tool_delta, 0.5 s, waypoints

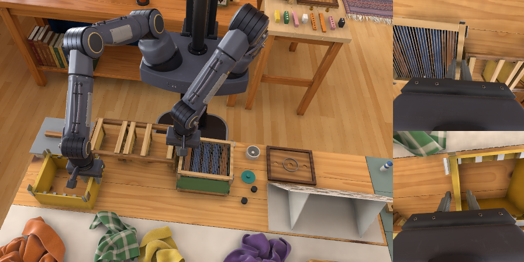R -315 1038 494, 0 100 0, -100 0 9, 36. L 4 963 576, -3 100 0, -100 -3 9, 11. Camera 1122, 5 82 57, 100 -6 0

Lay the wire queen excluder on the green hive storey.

R499499500500500500500 L500500510502500499489
